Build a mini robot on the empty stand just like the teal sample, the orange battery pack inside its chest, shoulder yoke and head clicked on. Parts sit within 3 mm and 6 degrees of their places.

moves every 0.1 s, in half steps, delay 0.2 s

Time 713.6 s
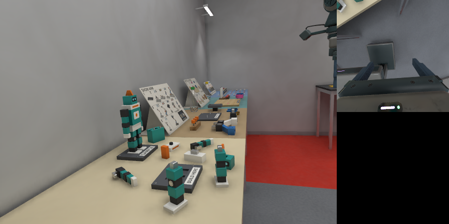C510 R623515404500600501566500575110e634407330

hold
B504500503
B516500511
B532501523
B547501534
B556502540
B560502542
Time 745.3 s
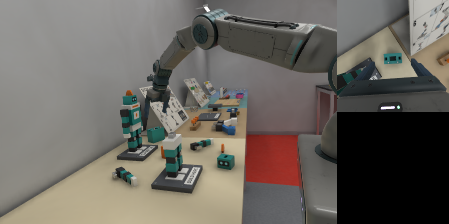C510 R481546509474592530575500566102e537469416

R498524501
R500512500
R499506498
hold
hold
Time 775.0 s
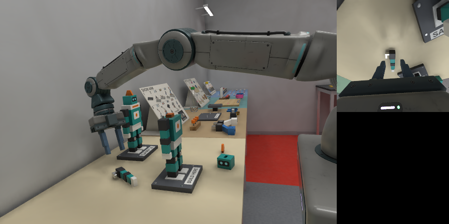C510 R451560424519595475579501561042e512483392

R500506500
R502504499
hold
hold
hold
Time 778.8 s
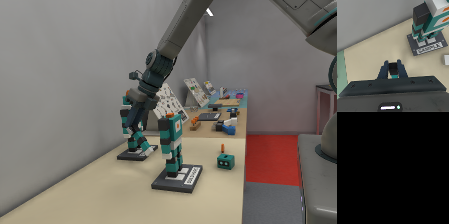C510 R469534428442581512549523584023e561426393

R527466508519494524500
R532456510525494530500e618530573
R542444512533492537500e629538568
R551434511538492541500e634546561
R553434510539494540500e626554551
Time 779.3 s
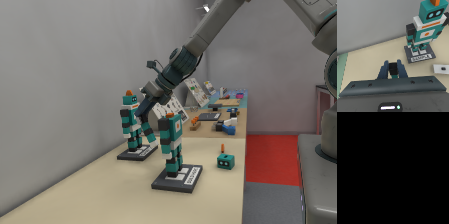C510 R476525430426564522541516590023e589430410

R553442510536496538500
R548462509525498525500
R535484506512500514500
R517500502505500504500
R504508500
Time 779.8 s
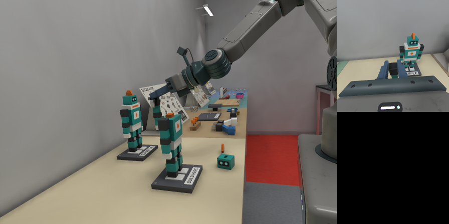C510 R490511434412533534536501593023e614440418

hold
hold
R500500500
R500500500501500502500
hold
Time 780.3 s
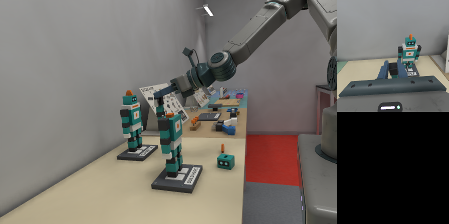C510 R491512434411531534536500593023e614441418

hold
B498500500
B489500500
B474500499
B461500498
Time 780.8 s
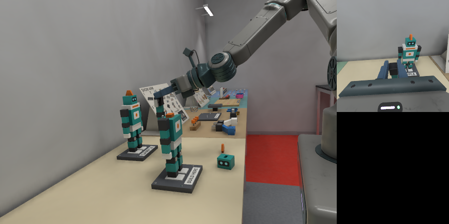C510 R492512433411531534536500593023e615442418

B457500497
B466500497
B483500498
hold
R496502502
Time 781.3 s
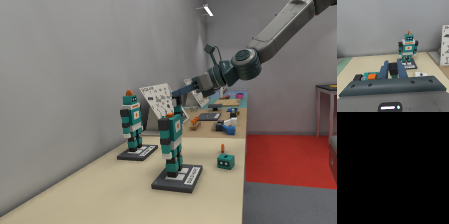C510 R508511425411530534536500593023e631442410

hold
hold
hold
hold
hold
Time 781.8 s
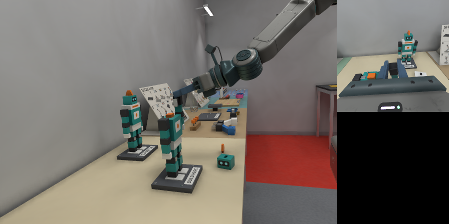C510 R507512426411531534536500593023e630442410

hold
hold
R498494496
R496492493
R494504485
R492520480
